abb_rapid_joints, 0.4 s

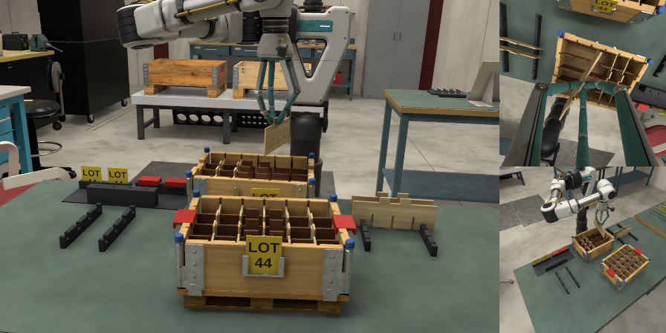R joints 88 41 -75 116 -86 101 -1, 394 -81 261, 0 3 -100, -24 -97 -3, 1, tips 0 -9 200, 4 4 199, -5 4 199. Torso joints 445. Base. Camera 1520 -5 507, -94 -11 -31, -13 99 2
MoveAbsJ [88.0,40.6,-74.8,115.6,-85.6,101.5,-0.6], vmax, fine, tool0;
g_MoveTo 1.1;
Set_thumb [0.0,-8.9,199.5];
Set_index [4.3,3.6,199.2];
Set_middle [-5.0,3.9,198.6];
Set_torso [445.1];
Set_base [0.0,0.0,0.0];

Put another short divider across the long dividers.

MoveAbsJ [84.8,48.1,-74.6,116.5,-88.2,100.6,-22.2], vmax, fine, tool0;
g_MoveTo 0.0;
Set_thumb [0.0,-0.6,196.9];
Set_index [-4.2,-3.1,195.1];
Set_middle [3.0,-1.9,195.1];
